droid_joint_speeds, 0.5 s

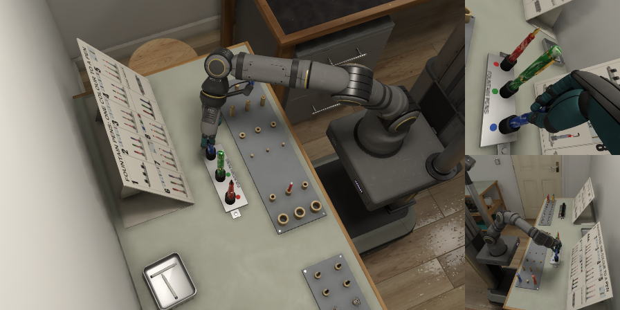R joints -2 37 -40 65 60 83 -88, 560 -92 965, -1 0 -100, 64 77 -1, 3, tips 13 31 104, 18 44 105, 3 48 104. Torso joints 435. Base. Camera 776 476 2148, -19 -39 -90, -92 38 3

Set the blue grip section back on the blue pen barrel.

[-0.83, -0.29, -0.54, 0.59, -0.43, -0.93, 1.35, 1.00, 0.000, 0.000, 0.000, 0.000, 0.000, 0.000, 0.000, 0.000, 0.000, 0.000, 0.000, 0.000, 0.000]
